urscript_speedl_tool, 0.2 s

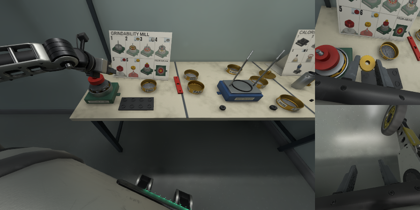R 327 785 -134, -4 98 21, -98 0 -19, 50. L -226 272 446, 19 68 71, 97 -1 -25, 35. Base. Camera 1273, 0 76 65, 100 0 0

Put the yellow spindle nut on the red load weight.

speedl(in_tool([0.000, 0.000, 0.000, 0.00, 0.00, 0.00]), a=5) # right
rq_move(139) # right
speedl(in_tool([-0.027, -0.063, -0.032, 0.13, 0.00, -0.07]), a=5) # left
rq_move(198) # left
set_base([0.000, 0.000, 0.00])
